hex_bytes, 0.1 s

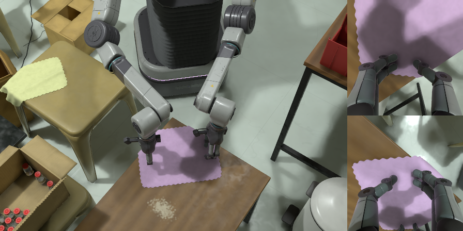R -102 1450 758, 0 100 0, -10 0 99, 32, tips 0 -25 145, 12 24 147, -12 24 147. L 117 1455 783, -17 98 -12, -19 9 98, 32, tips 0 25 146, 12 -24 147, -12 -24 147. Camera 1925, -1 84 54, 100 1 0

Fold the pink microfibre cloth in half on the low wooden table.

8077FE805800800800BF1800800800800800800800800800800800800800800800BF5800800800800800800800800800
